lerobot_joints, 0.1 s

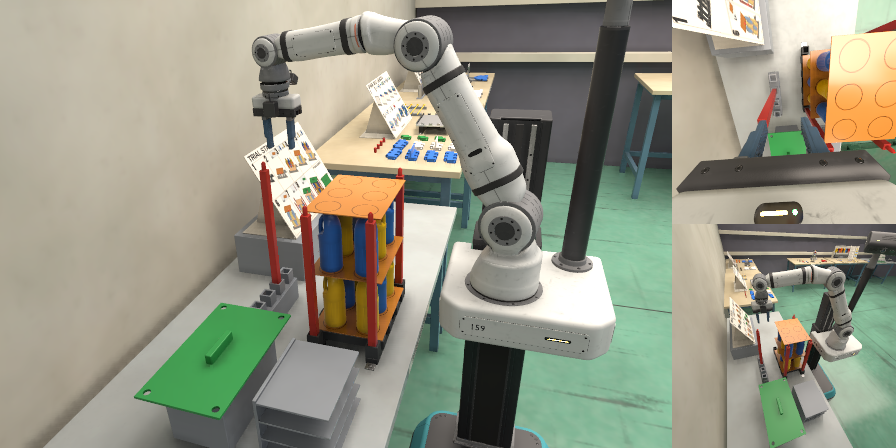R joints 100 25 74 0 82 -100, -41 -563 507, 0 1 -100, 0 100 1, 48. Torso joints 553. Base. Camera 1071 -20 868, -85 -31 -43, -32 95 -5
{"j1.pos": 100.1, "j2.pos": 24.9, "j3.pos": 74.0, "j4.pos": -0.3, "j5.pos": 81.6, "j6.pos": -100.0, "grip.pos": 43, "t1.pos": 552.8, "forward.pos": 0.0, "left.pos": 0.0, "turn_left.pos": 0.0}

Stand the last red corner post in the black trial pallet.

{"j1.pos": 97.9, "j2.pos": 30.8, "j3.pos": 66.7, "j4.pos": -0.1, "j5.pos": 82.7, "j6.pos": -97.9, "grip.pos": 43, "t1.pos": 552.8, "forward.pos": 0.0, "left.pos": 0.0, "turn_left.pos": 0.0}
